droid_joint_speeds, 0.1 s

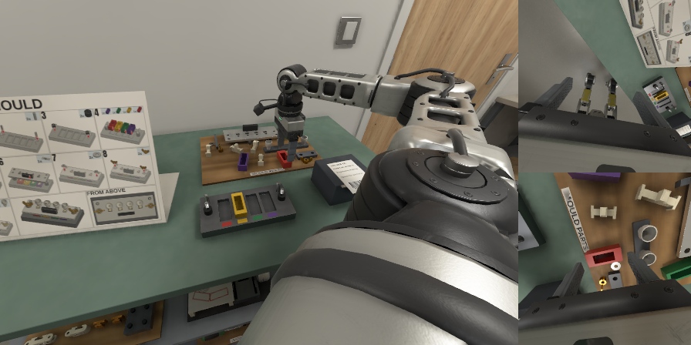R joints 91 93 -92 93 -90 88 -52, 340 -544 56, 0 0 -100, 78 -63 0, 79. L joints 129 15 -102 76 -53 99 -120, 435 41 305, 0 0 -100, 0 -100 0, 110. Torso joints 380. Base. Head -53 40. Camera 91 -68 403, 46 -62 -64, -80 -60 0

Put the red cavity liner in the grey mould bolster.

[-0.13, 0.01, -0.10, 0.03, 0.00, -0.24, 0.03, 0.28, 0.00, -0.01, 0.00, -0.01, 0.00, 0.00, 0.00, 0.00, 0.000, 0.000, 0.000, 0.00, 0.00, 0.00]
